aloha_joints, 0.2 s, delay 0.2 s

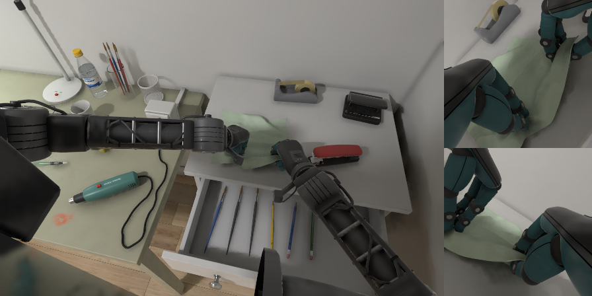R joints 0 38 -34 96 5 -12 38, 514 -182 881, 38 27 -89, 85 28 45, 0, tips 15 45 122, 21 55 125, 4 54 124, -12 51 122. L joints 48 13 -87 80 16 -57 65, 505 -72 881, 0 0 -100, -94 34 0, 0, tips 15 -37 126, 21 -50 126, 4 -51 126, -13 -47 122. Torso joints 598. Base. Camera 70 -158 1523, 57 17 -80, 22 -97 -5
[0.832, 0.221, -1.525, 1.395, 0.277, -0.991, 1.132, 0.00, 0.015, -0.037, 0.126, 0.021, -0.050, 0.126, 0.004, -0.051, 0.126, -0.013, -0.047, 0.122, 0.000, 0.667, -0.598, 1.667, 0.079, -0.204, 0.663, 0.00, 0.015, 0.045, 0.122, 0.021, 0.055, 0.125, 0.004, 0.054, 0.124, -0.012, 0.051, 0.122, 0.598, 0.000, 0.000, 0.000]

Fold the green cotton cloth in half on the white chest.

[0.822, 0.213, -1.528, 1.372, 0.266, -0.974, 1.135, 0.00, 0.015, -0.039, 0.123, 0.021, -0.057, 0.126, 0.004, -0.057, 0.125, -0.014, -0.061, 0.123, -0.001, 0.668, -0.598, 1.667, 0.078, -0.204, 0.663, 0.00, 0.016, 0.041, 0.123, 0.021, 0.056, 0.124, 0.004, 0.058, 0.125, -0.012, 0.058, 0.122, 0.598, 0.000, 0.000, 0.000]
